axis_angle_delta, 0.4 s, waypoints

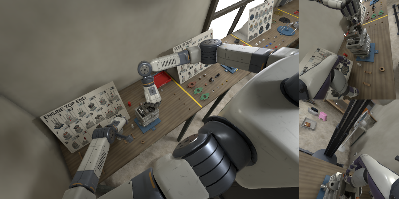R 419 72 232, 0 -1 -100, -98 21 0, 1, tips 16 35 124, 17 58 126, 7 45 63, -10 43 55, -22 42 50. L 417 297 169, 0 0 -100, -67 74 0, 81, tips 15 2 124, 24 -95 125, 6 -95 125, -10 -40 66, -21 -39 59. Base. Camera 88 344 950, 44 -31 -84, -58 -82 0

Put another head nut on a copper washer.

right position: 0.0 -0.1 -0.1; rotation: 0.00 -0.02 -1.00 48.4; gripper: 0.0; thumb: 0.3 1.4 -0.4; index: 0.2 -1.4 -0.5; middle: 0.0 0.0 0.0; ring: 0.0 -0.1 0.0; little: 0.0 0.0 0.0
left position: 0.0 0.0 0.0; gripper: 8.2; thumb: 0.0 0.0 0.0; middle: 0.0 0.0 0.0; ring: 0.0 0.0 -0.1; little: 0.1 0.1 0.0
base: 0.0 0.0 0.0
